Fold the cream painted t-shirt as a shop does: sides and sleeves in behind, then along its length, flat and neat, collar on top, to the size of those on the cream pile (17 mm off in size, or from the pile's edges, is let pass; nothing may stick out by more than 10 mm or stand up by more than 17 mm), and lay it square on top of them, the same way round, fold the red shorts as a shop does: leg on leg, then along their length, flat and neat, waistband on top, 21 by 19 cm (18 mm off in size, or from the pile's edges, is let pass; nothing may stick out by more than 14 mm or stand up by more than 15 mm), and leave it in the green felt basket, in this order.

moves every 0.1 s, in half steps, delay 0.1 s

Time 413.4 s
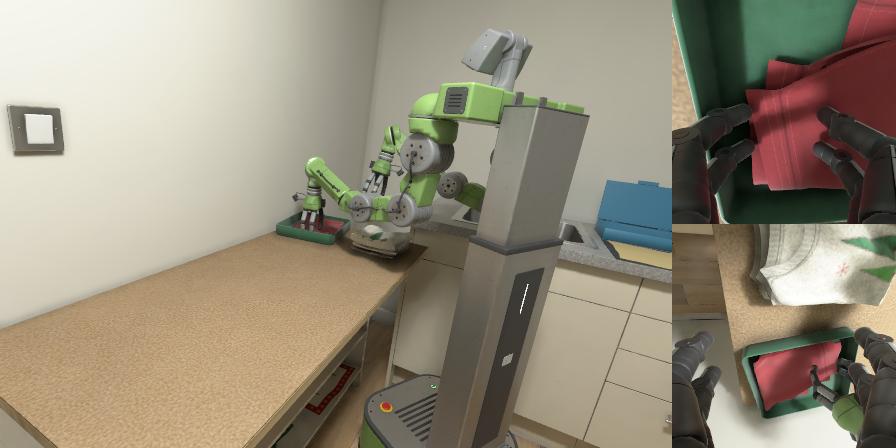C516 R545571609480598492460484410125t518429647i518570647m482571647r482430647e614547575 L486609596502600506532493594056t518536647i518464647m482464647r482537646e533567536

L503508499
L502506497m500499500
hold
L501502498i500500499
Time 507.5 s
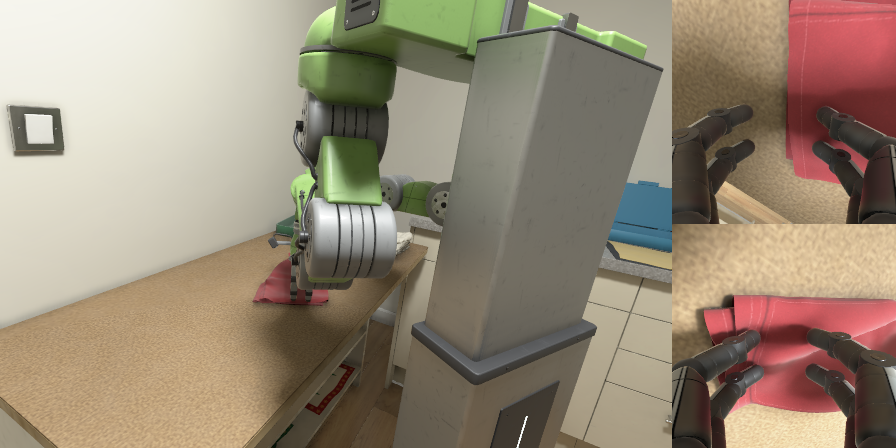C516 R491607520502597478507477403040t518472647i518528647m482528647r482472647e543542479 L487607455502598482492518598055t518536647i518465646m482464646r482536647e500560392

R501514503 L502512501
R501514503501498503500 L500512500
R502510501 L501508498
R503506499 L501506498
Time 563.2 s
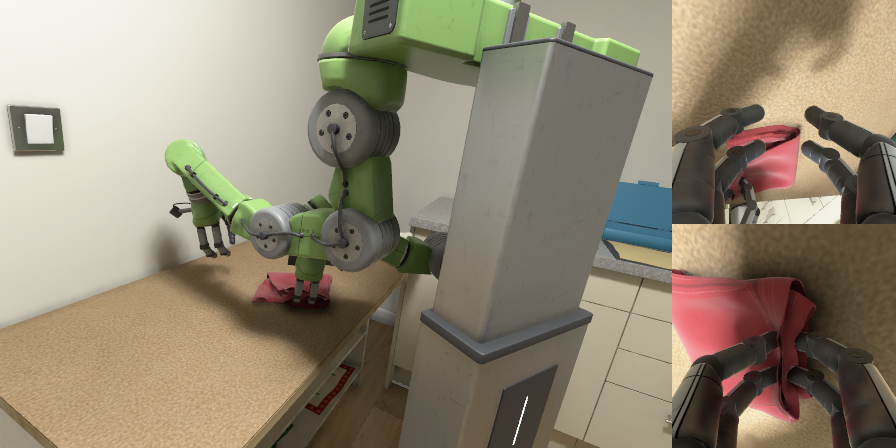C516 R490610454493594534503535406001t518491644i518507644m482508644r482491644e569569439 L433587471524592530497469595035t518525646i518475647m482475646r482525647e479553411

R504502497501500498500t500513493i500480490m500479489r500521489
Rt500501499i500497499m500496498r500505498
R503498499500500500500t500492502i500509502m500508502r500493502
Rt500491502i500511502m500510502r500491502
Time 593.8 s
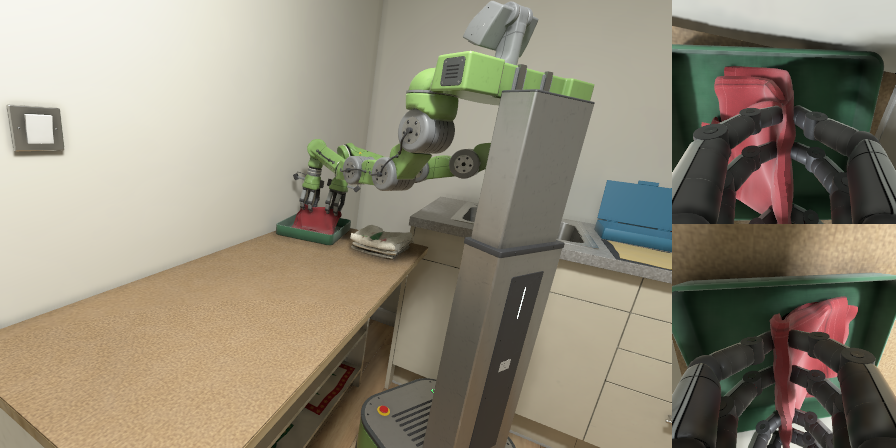C516 R506595614486598490469486406004t517489645i518509644m482509644r482490645e582536582 L479594624491599506532497595003t518511645i518492643m482490644r482510644e526539554

R511512517504500502500 L508512518503500504500
R511512517504500502500 L509514516
R512512516 L507514516504502502500
R511512517504502502500 L507514516505502503500
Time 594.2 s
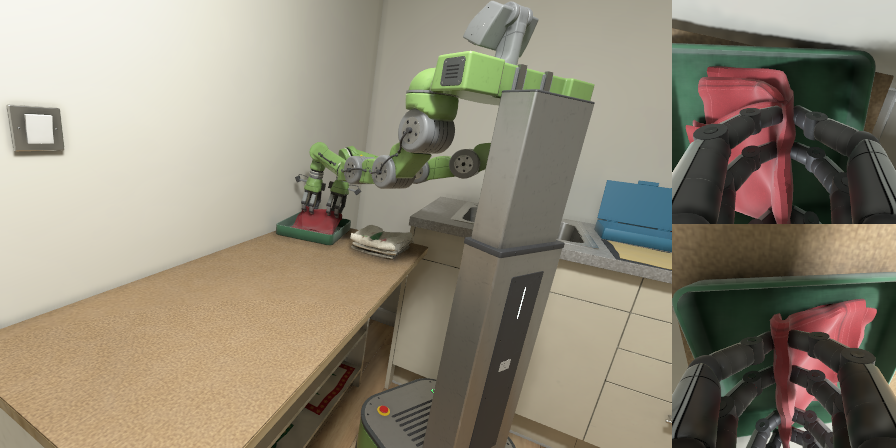C516 R507597618485599492469487406004t517489645i518509644m482509644r482490645e583537583 L481597627489599506531497595003t519511645i518492643m482490644r482510644e527539556

R511512517 L507514516504500505500
R512514516504500500500 L507514516
R510514515504500500500 L507514516503500504500
R510516515504500502500 L507516516
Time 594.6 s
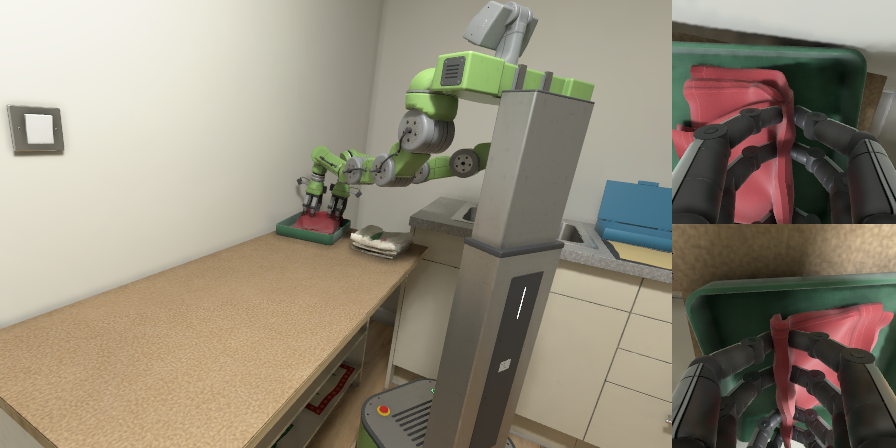C516 R509601622485599494468489406004t517489645i518509644m482509644r482490645e584537584 L482601631488599509532496595003t519511645i518492643m482490644r482510644e527539558

R510514515 L506516515504500502500
R511514513504500502500 L505514512
R509512512 L504514509
R509510509 L505512507502502501500
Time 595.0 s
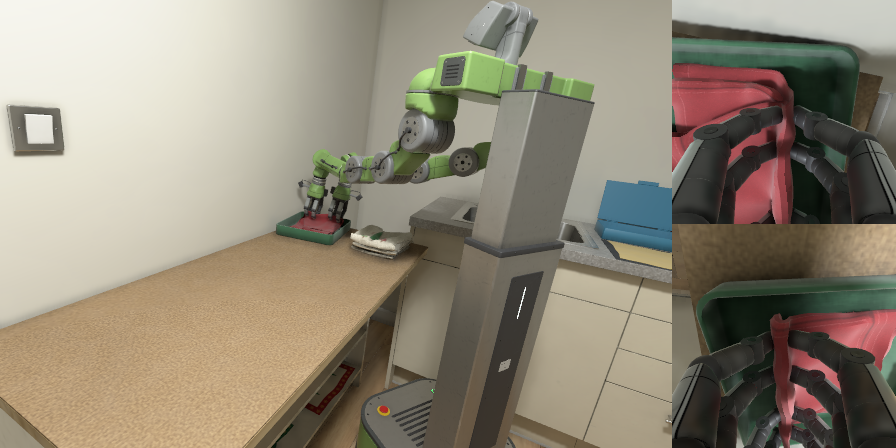C516 R510605625484599496469491406004t517489645i518509644m482509644r482490645e585537585 L483604635487599510531495595003t519511645i518492643m482490644r482510644e528538560

R508508507 L505510507
R509508505t501520490 L504508505503500499500
R507504504502502501500 L504506502
R506500501 L502502501502500501500
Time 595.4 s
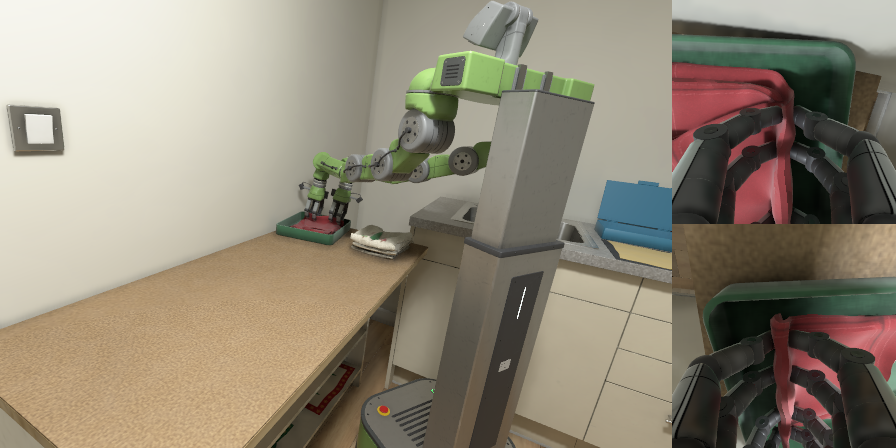C516 R510607627484599496469491405004t518489645i518509644m482509644r482490645e584537586 L484607636488599511532494595003t519511645i518492643m482490644r482510644e527538561

R505500498m500473485r500528484
R505498498
L500500496
hold
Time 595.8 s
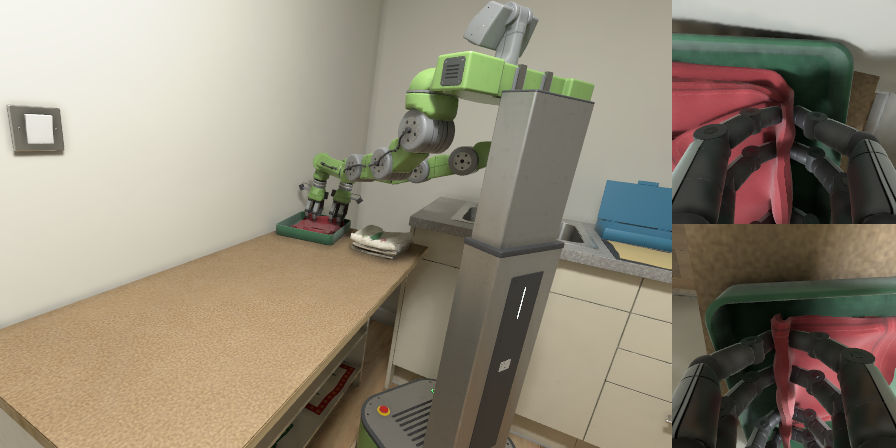C516 R510608628484599497468491406004t518489645i518509644m482509644r482490645e585537586 L484607637488599511532493595003t519511645i518492643m482490644r482510644e527538561

hold
hold
L504496497
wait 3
L502500496500500500500
Rt501515493i500479489m500479489r500523488 Lt500485493i500520490m500522488r500477488
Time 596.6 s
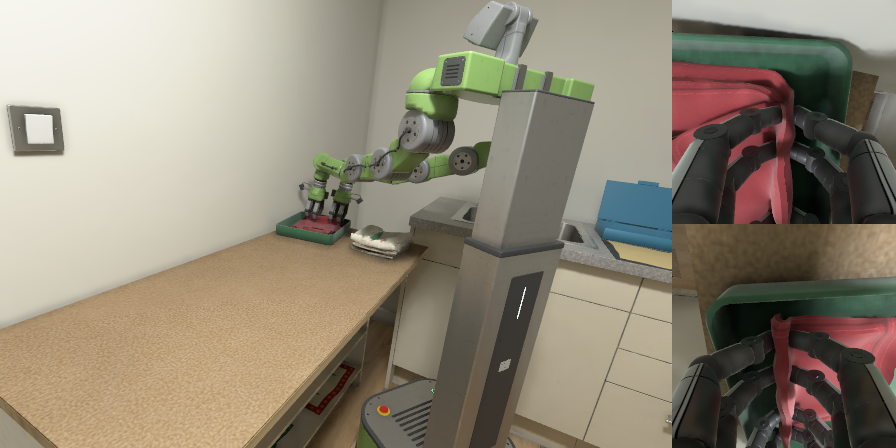C516 R511608628484599497468491406004t518489645i518509644m482509644r482490645e585537586 L484607637488599511532493595003t519511645i518492643m482490644r482510644e527538561

Rt501502498i500495497m500496497r500506496 L500498496t500498498i500503498m500506497r500494497
R505496498t501489501i500512502m500512502r500489501 L500498496t500511502i500487503m500489502r500511502
Rt500486502i500517503m500517503r500485502 L500498496501500503500t500514502i500482503m500485502r500515502
Rt500486502i500518503m500518503r500484502 Lt500514502i500481503m500483502r500517502
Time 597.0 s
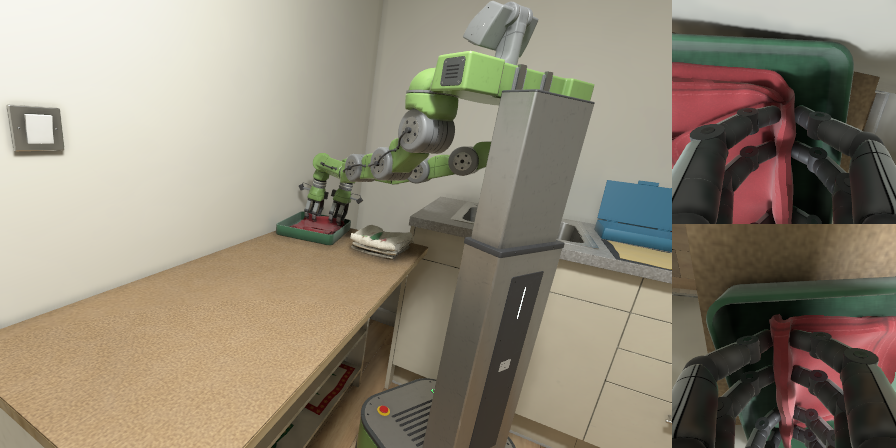C516 R511608628484599497468491406014t519483645i518513645m482514645r482485645e585537586 L484607637488599511532493595014t519517646i518487645m482486645r482515645e527537561

Rt500493501i500511501m500510501r500491501 Lt500507500i500490501m500490501r500510501
Rt500499500i500503500m500503500r500497500 Lt500501500i500497501m500497501r500503501
Rm500499500 Li500501500r500499500
R504496497 Lt500497499i500505499m500505499r500495499
Rt500499500i500501500m500501500r500497500 L504496497t500492498i500512497m500512497r500487497
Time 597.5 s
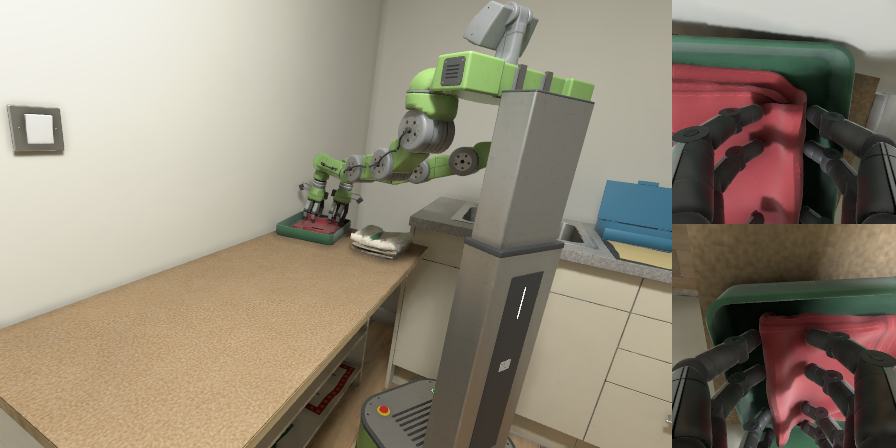C516 R511607628484599497468492406036t518474647i518526646m482526647r482475646e585537586 L483607637487598512532493595036t519526647i518474647m482474647r482526647e528538561

R504492497t500498500i500502500m500502500r500496500 L504492497t500494498i500509497m500510497r500490497
R505492498 L504490497t499500500i500501500m500501500r500499500
R505490498 L504490497t500507502i500491502m500491502r500509502
R506490497r500499500 L504488497t500508501i500489502m500489502r500511502
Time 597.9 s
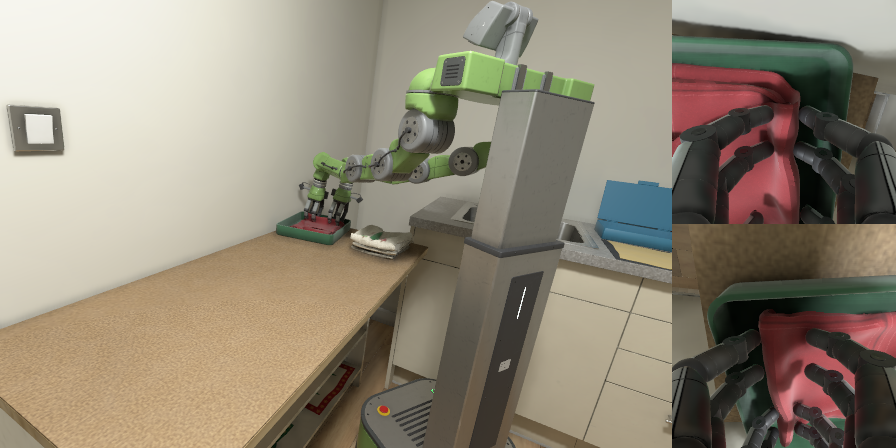C516 R511606628484599497468492406039t518472647i518528647m482528647r482471646e585537586 L484606637487598511532493595024t518521645i518482645m482482645r482518645e528538561

R505486496r500501500 L502486496t500505501
R504486497 L502486496
R502482496 L503484495
R504482497 L503480495
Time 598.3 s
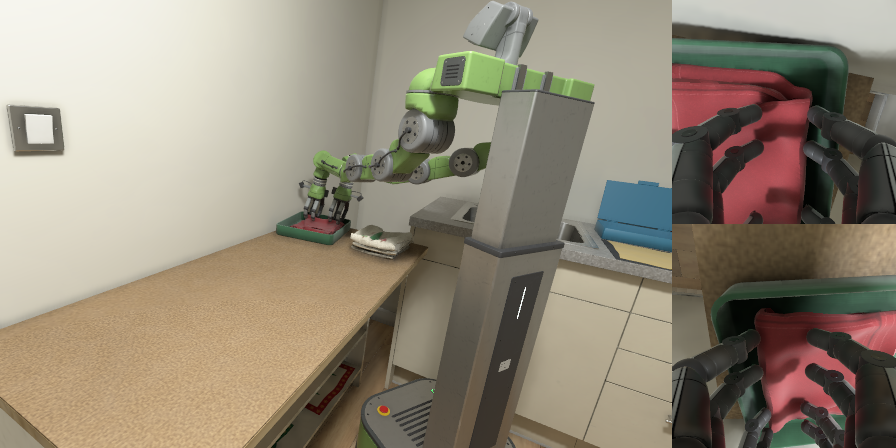C516 R511604628484599497468491406040t518472647i518528647m482528647r482472646e585538586 L483604637487598512532493595040t518528647i518472646m482473646r482528647e528538561

R505480496 L502478496
R505478496 L503478495
R503474495 L503474495
R502470492 L502472492
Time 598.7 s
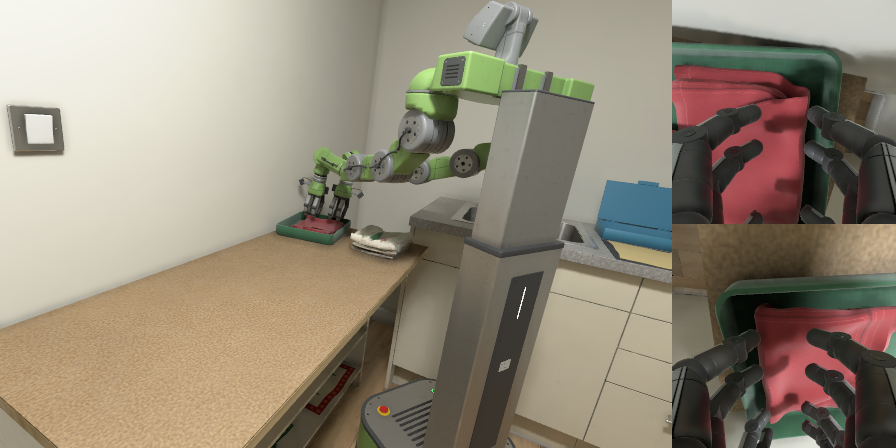C516 R510600627483599497468491406040t518472647i518528647m482528647r482472646e585538586 L483600636487598512532493595040t518528647i518472646m482472646r482528647e528537560

R501470487 L500468488
R499468486 L499468486
R498468483 L498468483
R497468480 L498470478
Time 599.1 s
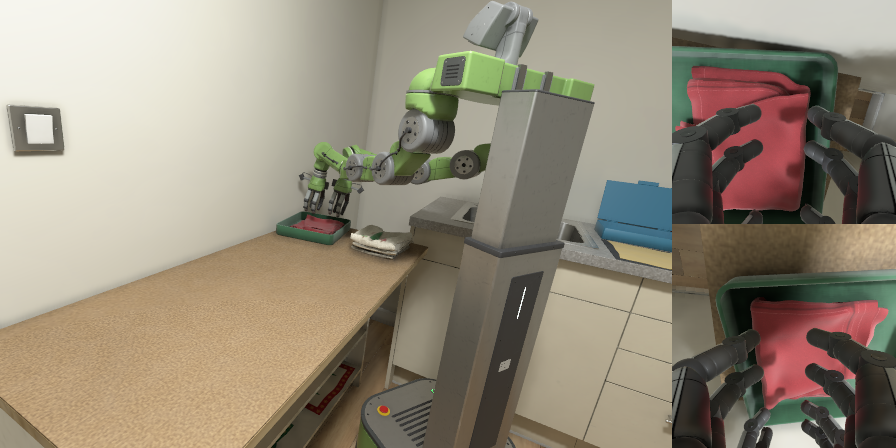C516 R510594625483599497468492406040t518472647i518528647m482528647r482472646e585538584 L483594634487598512532493595040t518528647i518472646m482472646r482528647e528537558

R498474478 L495474477
R497478476 L495478477
R498484478 L496484477
R496486482 L497488480
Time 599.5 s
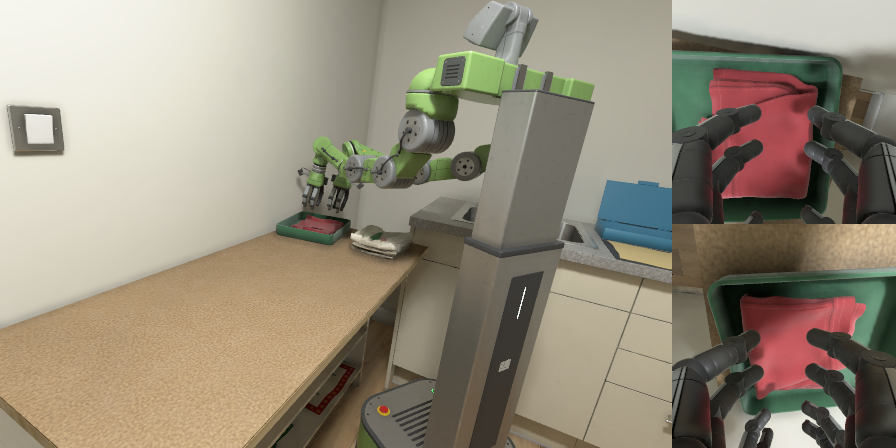C516 R508589621483599497468492406040t518472647i518528647m482528647r482472646e584538582 L481589630487598512532493595040t518528647i518472646m482472646r482528647e528538555

R500494488 L500492488
hold
hold
hold
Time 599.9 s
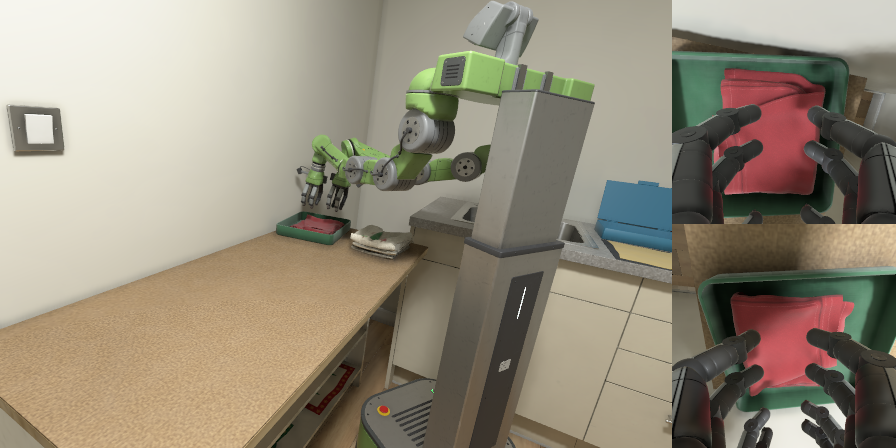C516 R508589619484599497468492406040t518472647i518528647m482528647r482472646e584538581 L481588628487598512532493595040t518528647i518472646m482472646r482528647e527538554

hold
hold
R505496498
L504498497
hold
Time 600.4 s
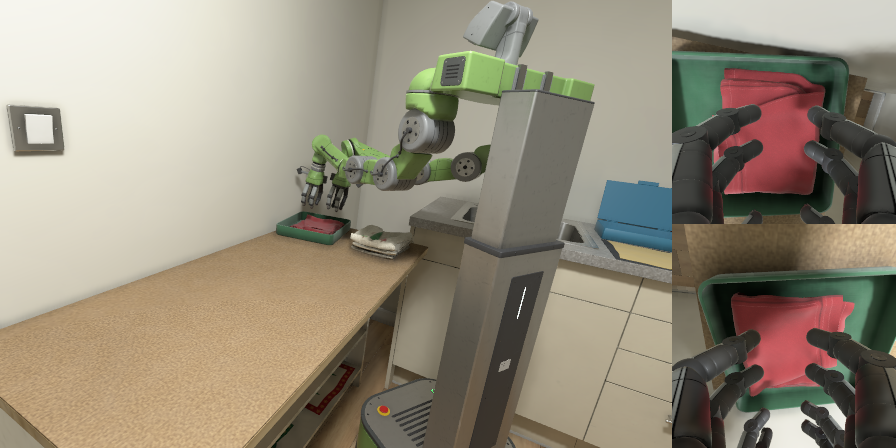C516 R508588619484599497468492406040t518472647i518528647m482528647r482472646e584538581 L481588628487598511532493595040t518528647i518472646m482472646r482528647e527538554

hold
R506498497 L502498496t500499500m500501500r500499500
R510496499 L499498493502500501500t500495500i500504500m500505500r500495500
R514494499 L497500489505500503500
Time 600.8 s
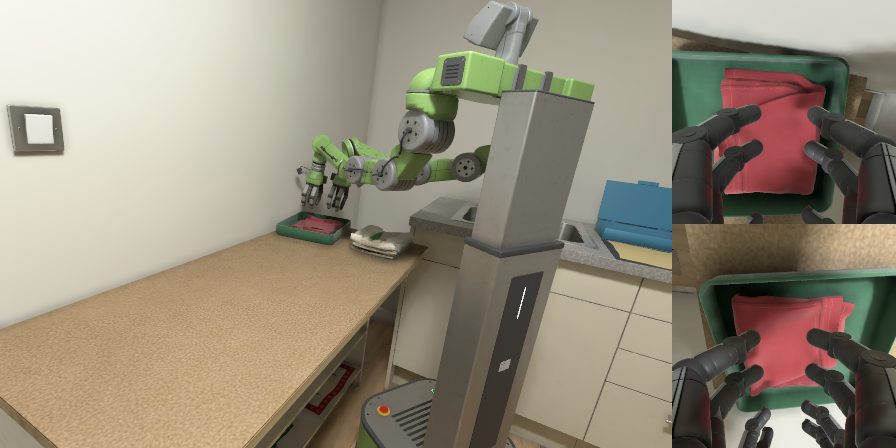C516 R509588619484599497468492406040t518472647i518528647m482528647r482472646e584539581 L481588628487598512532493595038t518527647i518472646m482473646r482527647e528539554

R518492501 L494502485508500502500t500495500i500504500m500505500r500495500
R524492502501500498500 L492506482510500503500t500495500i500504500m500505500r500495500
R528490504 L488508480511500506500t500495500i500504500m500505500r500495500
R530490503499498497500 L486512476511500506500t500495500i500504500m500505500r500495500
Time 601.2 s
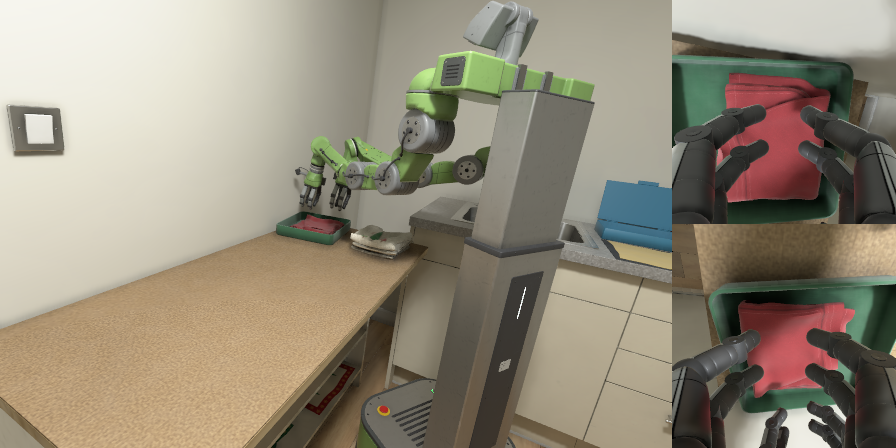C516 R512587620484599497468492406040t518472647i518528647m482528647r482472646e587541581 L478590625484597518532488594026t518520647i518478646m482480646r482521647e528545549

R532490504499498497500 L486512476511498506500t500495500i500504500m500505500r500495500
R531492506500500496500 L485512478512498507500t500495500i500504500m500505500r500495500
R529494505 L485512478512500507500t500495500i500504500m500505500r500495500
R529494505 L483514477511498506500t500495500i500504500m500505500r500495500
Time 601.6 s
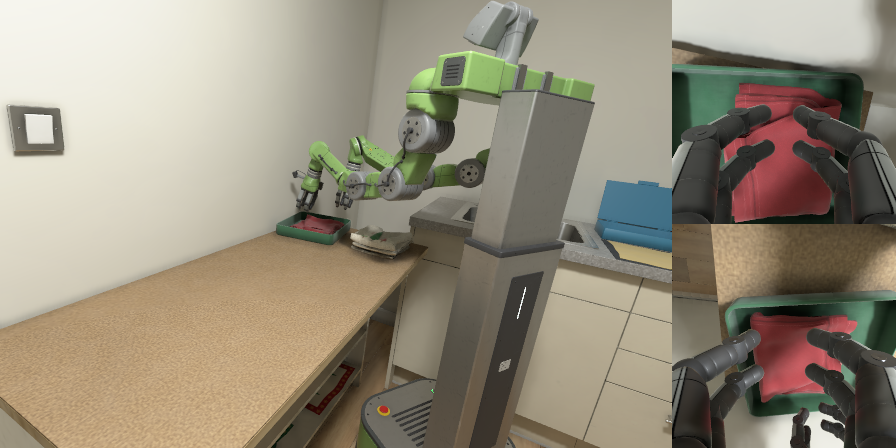C516 R518585621486599497468493406040t518472647i518528647m482528647r482472646e589543581 L474593621480594526532481593016t518514647i518482646m482485646r482515647e530552542

R531494506501500498500 L481516476511498504500t500495500i500504500m500505500r500495500
R528494506502500496500 L482518479511498506500t500495500i500504500m500505500r500495500
R527496506 L485518482509498505500t500495500i500504500m500505500r500495500
R523496504 L491518488507498504500t500495500i500504500m500505500r500495500
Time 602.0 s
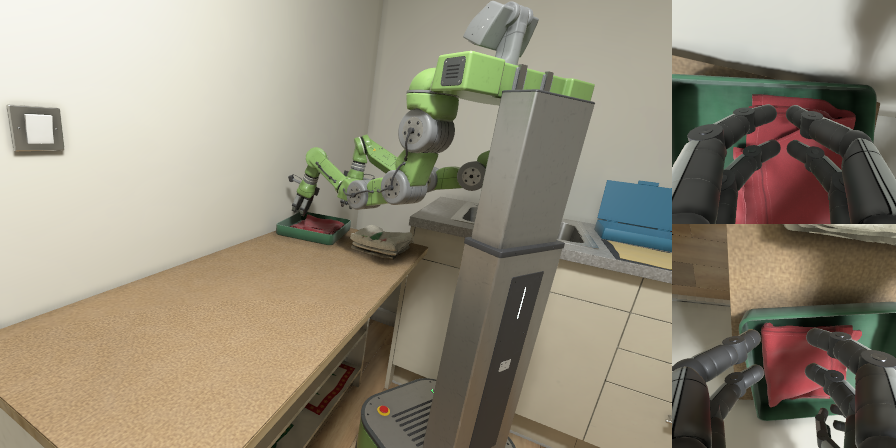C516 R524585622488599498468494405040t518472647i518528647m482528647r482472646e592545581 L470596617477592532531476592005t518508647i518487646m482491647r482509647e530557536

R520498504 L494520490i500504500m500505500r500495500
R516498504 L498518495i500504500r500496500
R513498505 L501516498i500504501
R510498503 L503516499i500505500
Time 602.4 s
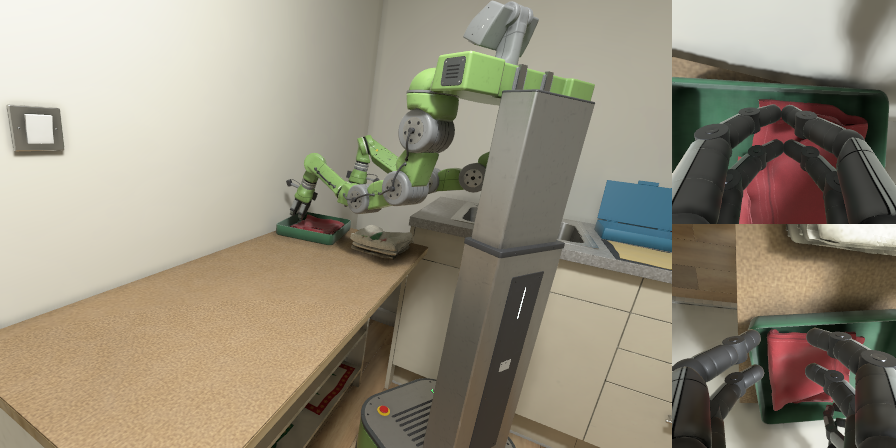C516 R526584623488599498468494406040t518472647i518528647m482528647r482472646e594546582 L469600616476591534531474592000t518505647i518490647m482493647r482507648e531559535

R508500502 L503512499i500505500
L503506499t500496498i500505497m500507497r500493497
R505498498 L503502499
hold
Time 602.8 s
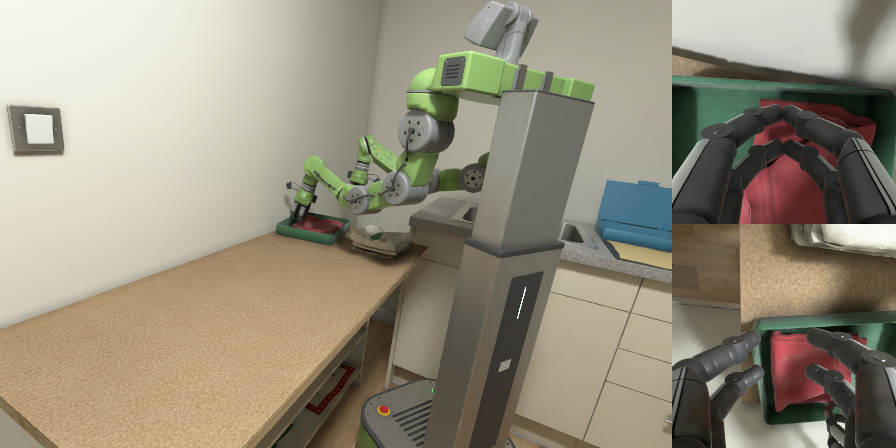C516 R527585624488599498468494406040t518472647i518528647m482528647r482472646e594546582 L469603616476591534531474592000t518505647i518492647m482494647r482506647e531560534

Lt500496498i500505498m500507497r500492497
L503498499
hold
Lr500493497
hold
Lr500494497
L504500497i500505498m500506497
L504506497
L504510497
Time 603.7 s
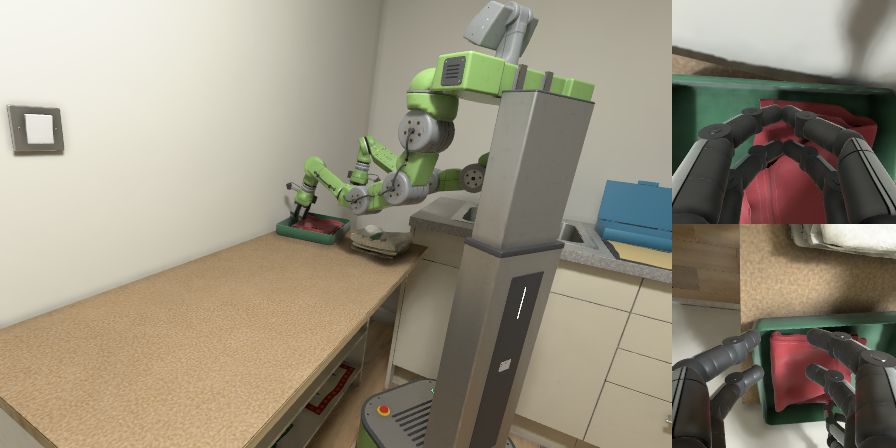C516 R527585624488599498468494406040t518472647i518528647m482528647r482472646e595546582 L469603615476591534531474592000t518504646i518492646m482494647r482506647e531560534

L503514499502500501500r500494497
L503516499
L504516497r500495497
L504514497t500497498i500504498m500505497
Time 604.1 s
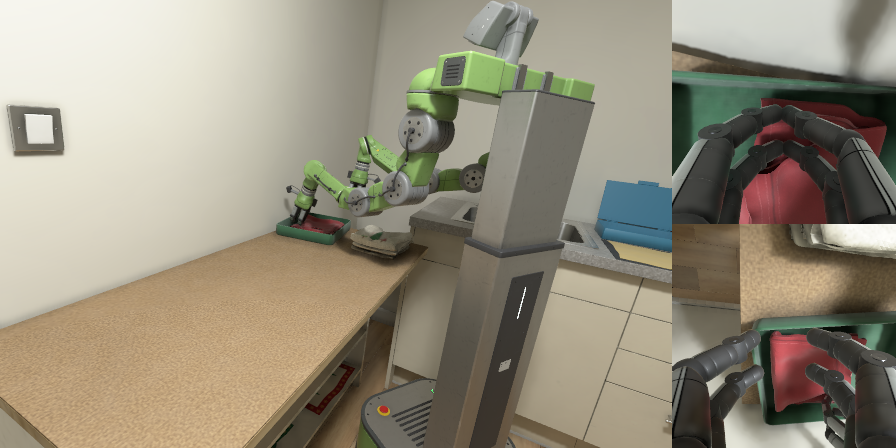C516 R527585624488599498468494406040t518472647i518528647m482528647r482472646e595546582 L469607615475591534531474591000t518504646i518492646m482494647r482506647e532562533

L504512497
L503508499t500493497i500510496m500510495r500489495
Lt500485492i500522488m500523487r500477487
L503500499t500477486i500532479m500533478r500467478
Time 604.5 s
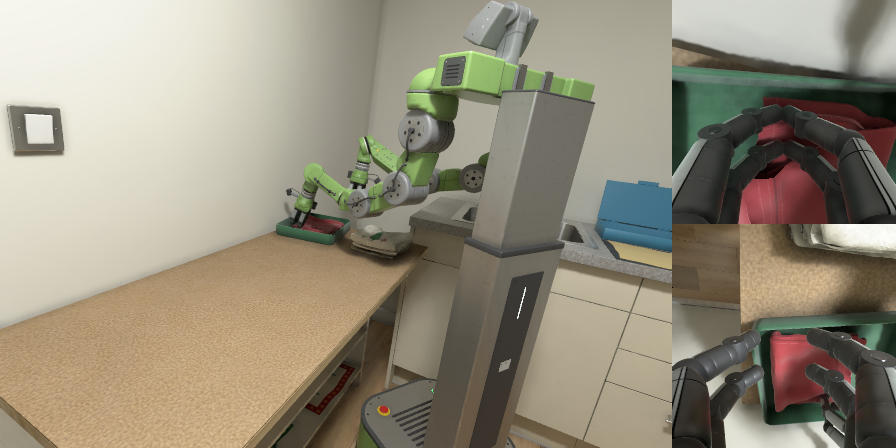C516 R527585624488599498468494406040t518472647i518528647m482528647r482472646e595546582 L469609615475591534531474591000t518503646i518493646m482495646r482505646e532562533

Li500532480
L501498498m500532479
Lr500468479
L497498501m500533479r500467479
L497498501
L495498502
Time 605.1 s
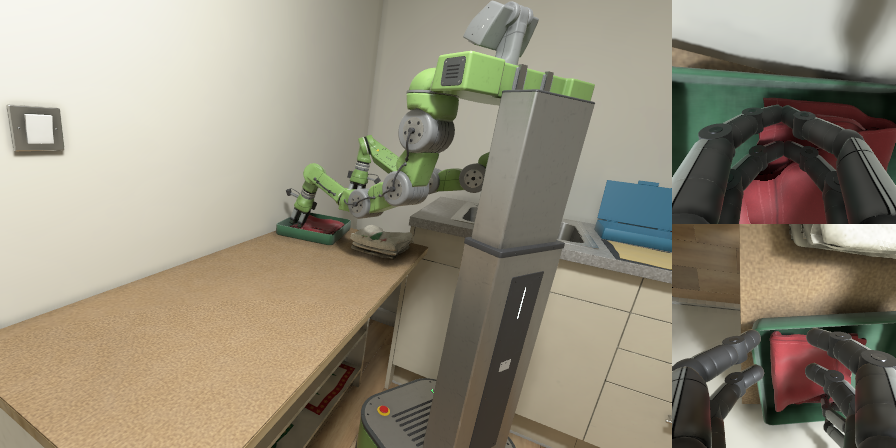C516 R527585624488599498468494406040t518472647i518528647m482528647r482472646e595546582 L469609616476591534531474591000t518502645i518493646m482495646r482505646e532562533

L495498502
L495496502r500467478
L496496503
L496498503
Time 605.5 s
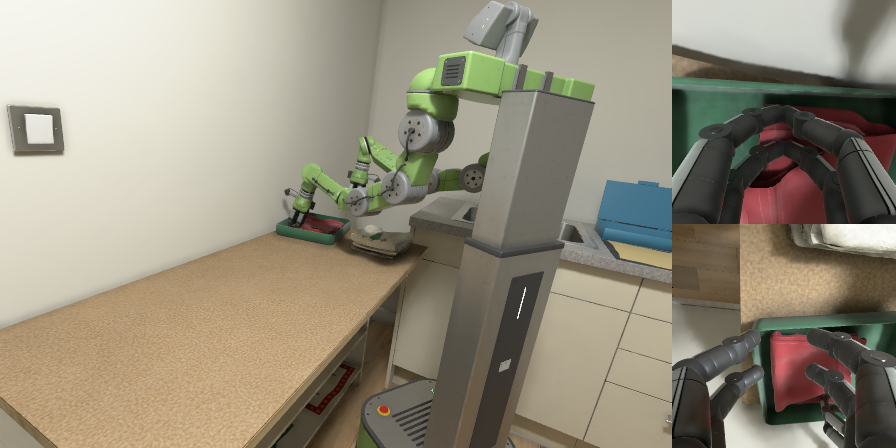C516 R527585624488599498468494406040t518472647i518528647m482528647r482472646e595546582 L467609616476591534531474591000t518502645i518493646m482495646r482505646e531562534

L497498501
L496498500
hold
L500498500
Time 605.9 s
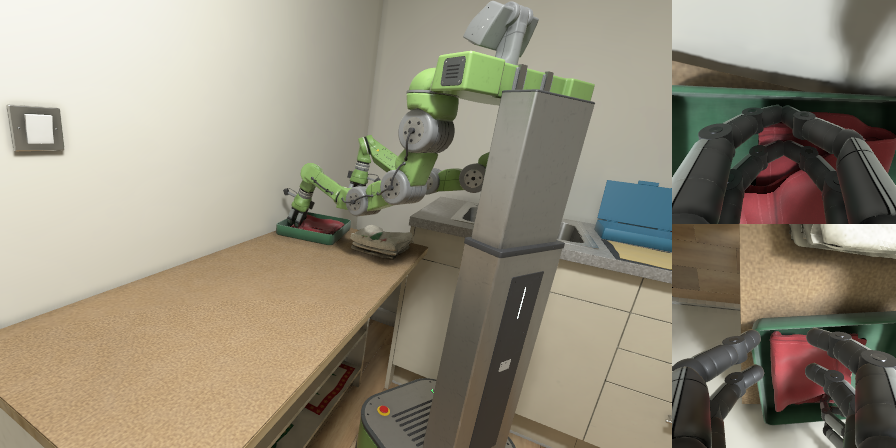C516 R527585624488599498468494406040t518472647i518528647m482528647r482472646e595546582 L466609616476591534531474591000t518502645i518493646m482495646r482505646e530561535

L500498500
hold
hold
hold
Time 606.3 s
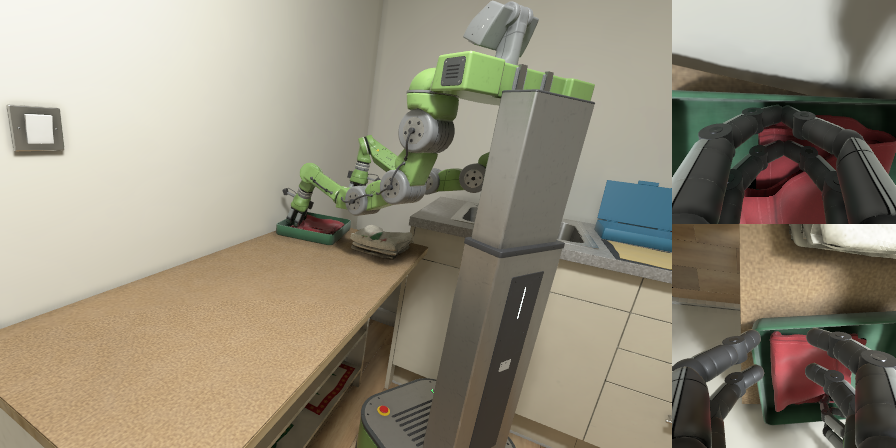C516 R527585624488599498468494406040t518472647i518528647m482528647r482472646e595546582 L466609617476591534531474591000t518502645i518493646m482495646r482505646e529561535

L503496499
L503492499
L503488499
L504486497
L505486498
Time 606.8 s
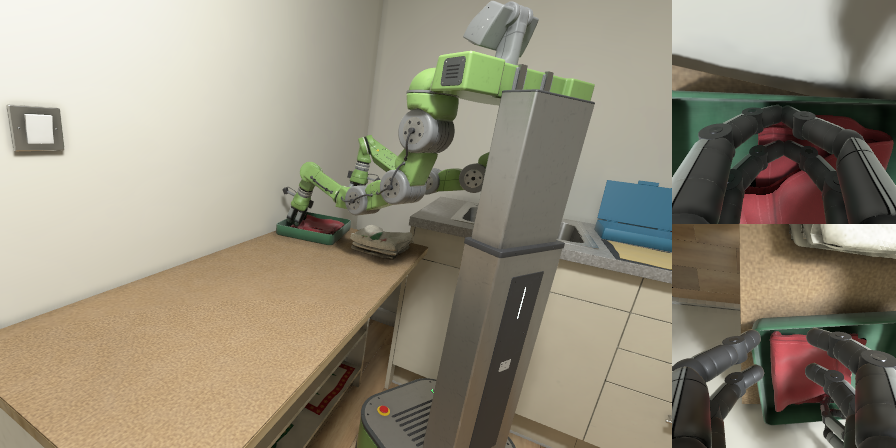C516 R527585624488599498468494406040t518472647i518528647m482528647r482472646e595546582 L466608616476591534531474591000t518502645i518493646m482495646r482505646e529560535

L508488498
L514490496
L517492494
L516496495
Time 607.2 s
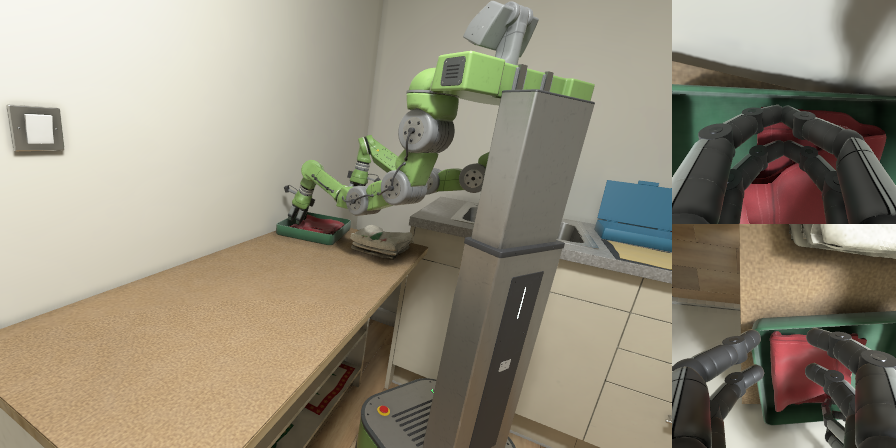C516 R527585624488599498468494406040t518472647i518528647m482528647r482472646e595546582 L468606616475591534531474591000t518502645i518493646m482495646r482505646e531561534

L511498497t500479487i500531480m500532478
L508504498t500485491i500523487m500524485r500475485
L506510497t500493495i500513493m500514492r500485492
L505514498t500500499i500503499m500504498r500495498
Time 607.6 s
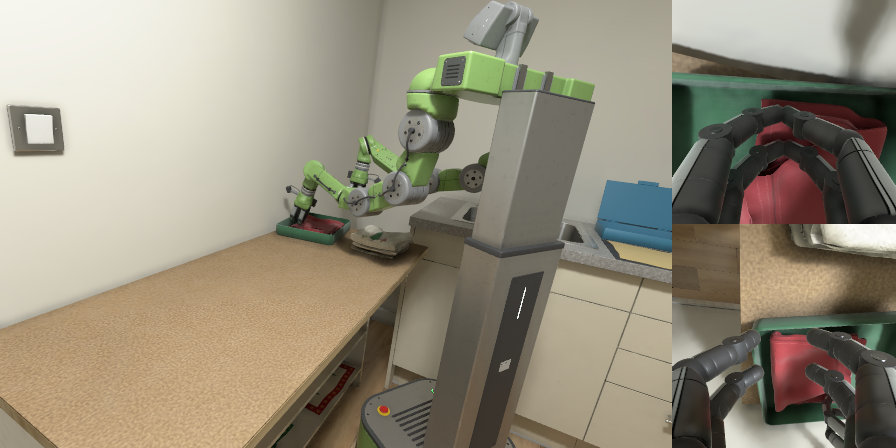C516 R527585624488599498468494406040t518472647i518528647m482528647r482472646e595546582 L469607615475591534531474591000t518503645i518493646m482495646r482505646e532561534

L503514499t500501499i500501499m500503498r500497498
L503510499m500503498r500497498
L501506498t500490495i500513493m500516491r500485491
Lt500481490i500525485m500527483r500473483
